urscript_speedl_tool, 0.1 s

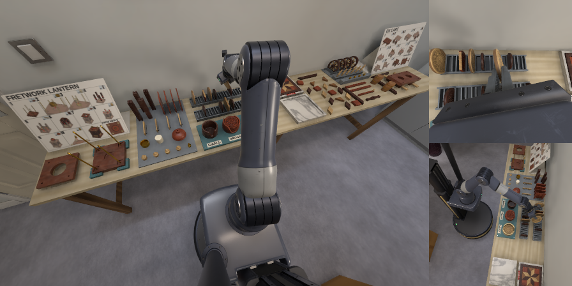R 67 501 756, -4 77 64, 83 -33 45, 8. Base. Head -12 57. Camera 1486, 0 84 54, 100 0 0

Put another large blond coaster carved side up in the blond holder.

speedl(in_tool([-0.091, 0.010, -0.057, -0.24, 0.14, -0.63]), a=5)
rq_move(255)
set_base([0.000, 0.000, 0.00])
set_head([0.00, 0.00])
